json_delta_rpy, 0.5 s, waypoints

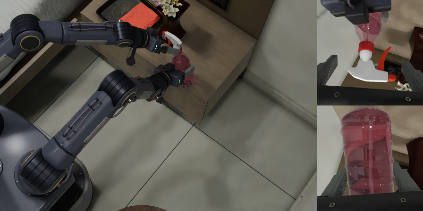R 732 -250 504, 90 -5 -44, -12 93 -35, 70. L 699 -183 638, 62 -38 -69, 15 92 -37, 110. Camera -88 -715 2217, 34 23 -91, 62 -78 3

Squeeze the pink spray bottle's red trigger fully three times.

{"right": {"position": {"x": 0.2, "y": 0.5, "z": 1.4}, "rotation": {"roll": 0.0, "pitch": -0.2, "yaw": 0.0}, "grip": 0.50}, "left": {"position": {"x": -0.3, "y": 0.2, "z": 1.4}}}
